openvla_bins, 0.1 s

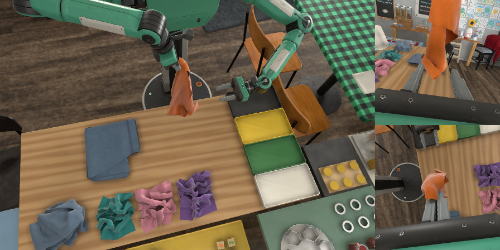R -36 -209 911, 30 32 90, 21 89 -40, 3. L 152 -146 1189, -97 22 -9, -24 -88 40, 50. Base. Camera 1293, 3 -41 -91

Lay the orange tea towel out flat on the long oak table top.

127 126 128 128 132 137 8 125 130 128 126 131 127 117 128 128 128
